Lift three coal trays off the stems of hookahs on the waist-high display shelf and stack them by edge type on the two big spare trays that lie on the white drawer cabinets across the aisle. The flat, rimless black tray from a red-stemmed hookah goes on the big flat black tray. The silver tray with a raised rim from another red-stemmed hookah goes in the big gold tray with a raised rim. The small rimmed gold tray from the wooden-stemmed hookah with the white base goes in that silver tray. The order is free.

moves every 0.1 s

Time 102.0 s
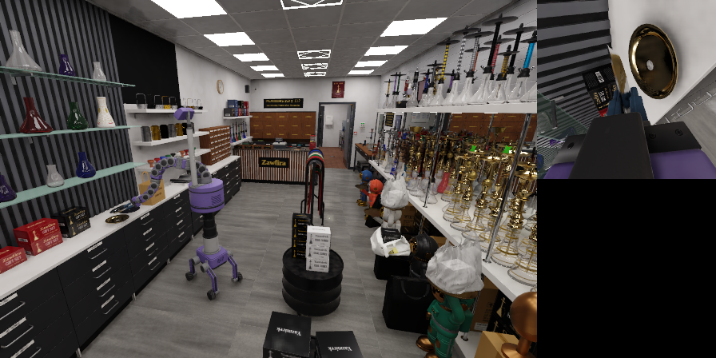C516 R155722776413543476541590514016e234637803

R479524497
R482522498
R487520498500501500500
R493518500
R499514499
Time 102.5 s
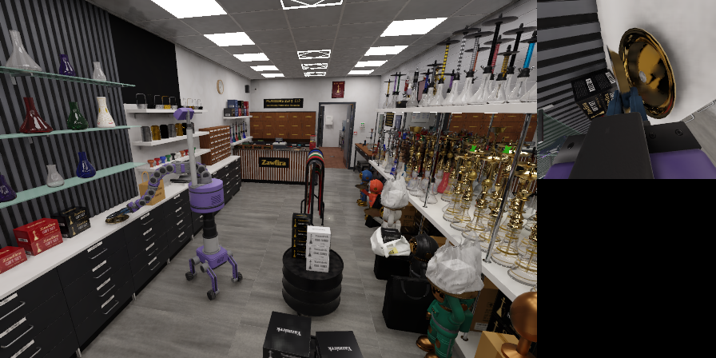C516 R147735775413544477541590513016e231652796

R501511499
R502508500
R502503501
hold
hold
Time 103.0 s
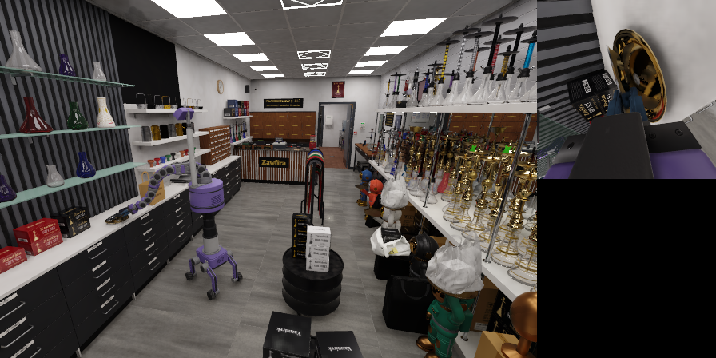C516 R147738774413543477541590513016e231656795

R501498500500500500516
hold
hold
R502498500500500501500
R502498500500500500500
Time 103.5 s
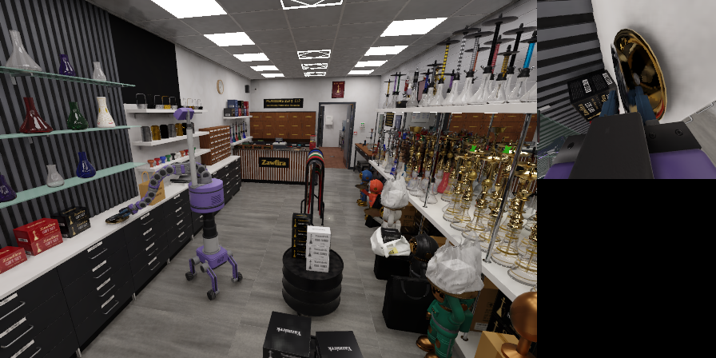C516 R147739774413543477541590513032e231657794

R502501500502500493500
R503503499504500486500
R506502500504500486500
R510501501503500489500
R513499502502500492500
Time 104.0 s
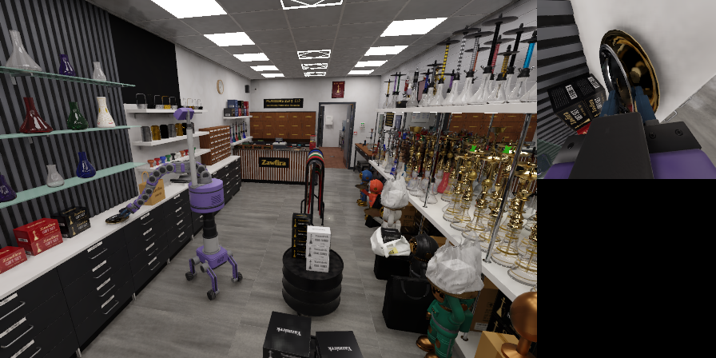C516 R150740775423561480558579518032e229649794

R515498504501500495500
R515498504501500497500
R515498503501500498500
R515495502500500498500
R516492503500500498500
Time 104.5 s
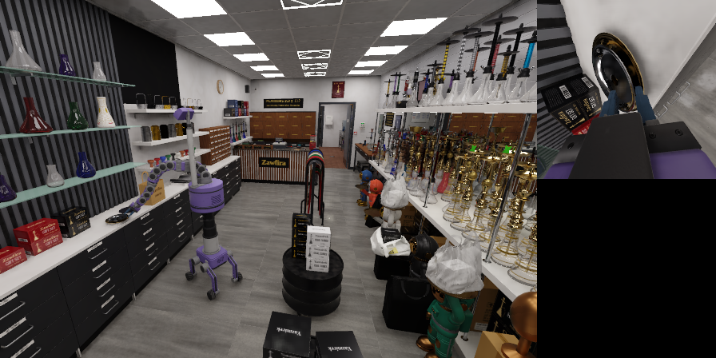C516 R158740777427565481562576519032e231643796

R517483505
R518472504500500500540
R519464505500500501540
R519459506500500502538
R517454506499500503500
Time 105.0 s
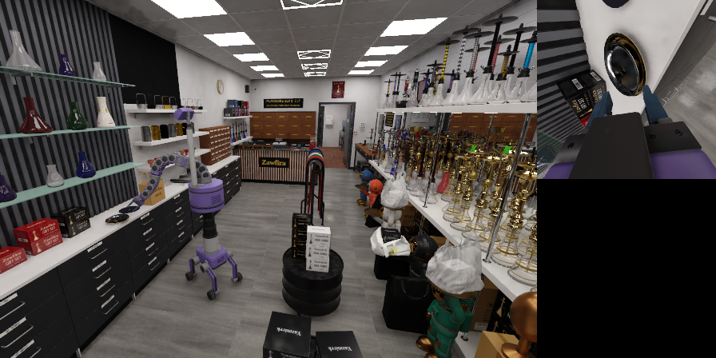C516 R168722779425564481561577519060e235628805

R515448504498499505500
R514446503498499506500
R513444502498500506500
R511444500498500506500
R509444499498499506500e516466515
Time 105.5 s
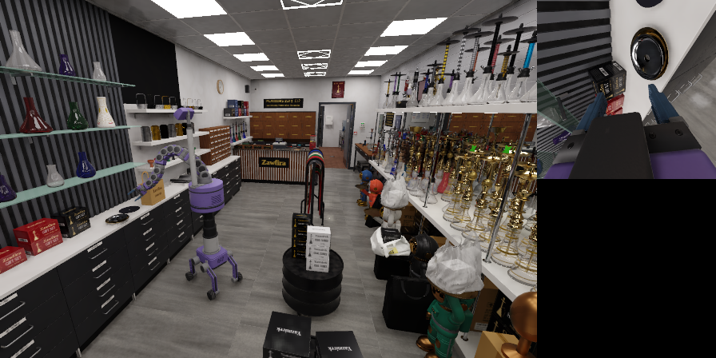C516 R175693780419555478552584516075e243606817

R507446500498499506500
R505445500498499507500
R504445499499499507500
R505444498499499507500e520466501
R505445498498500506500
